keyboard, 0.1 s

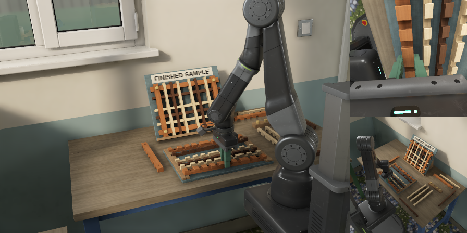R 148 650 1167, 2 100 1, -29 0 96, 21. Base. Camera 1481, -2 36 93, 100 6 0

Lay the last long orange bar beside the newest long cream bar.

> f1 x21
